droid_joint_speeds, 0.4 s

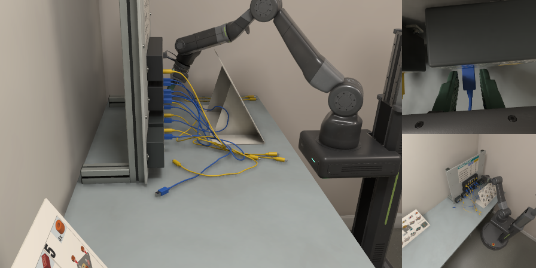R joints 26 54 56 15 47 -34, 701 -337 75, 44 -1 -90, 0 -100 1, 27. Torso joints 437. Base. Camera 714 1318 613, -9 -91 -40, -100 9 2

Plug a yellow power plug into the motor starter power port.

[0.01, -0.08, 0.02, -0.03, 0.07, 0.04, 0.76, 0.000, 0.000, 0.000, 0.000]
